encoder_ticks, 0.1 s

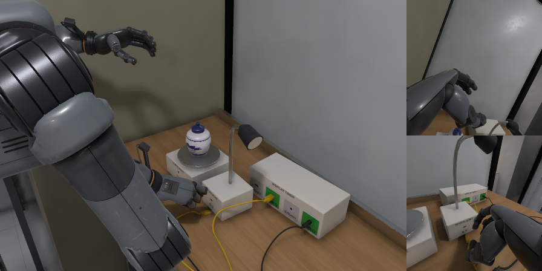R joints 19 19 -86 88 -29 -87 157, 414 25 82, 46 30 -84, 62 -78 7, 13, tips 17 25 107, 26 65 108, 6 44 75, -13 40 66. L joints -52 64 12 138 4 13 111, 412 242 436, 34 -86 -37, -93 -24 -29, 57, tips 17 -10 124, 27 -83 125, 6 -84 125, -16 -84 121. Torso joints 825. Base. Camera 13 -675 766, 46 72 -52, 83 -55 -2
2260,2263,1067,3054,1713,1056,3832,13,17,25,107,26,65,108,6,44,75,-13,40,66,1452,2773,2189,3624,2091,2191,3305,57,17,-10,124,27,-83,125,6,-84,125,-16,-84,121,825,0,0,2048

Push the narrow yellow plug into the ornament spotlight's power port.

2251,2227,1114,3043,1785,1014,3820,10,17,28,107,26,62,108,6,44,74,-13,41,65,1452,2773,2189,3624,2091,2191,3306,57,17,-10,124,27,-83,125,6,-84,125,-16,-84,121,825,0,0,2048
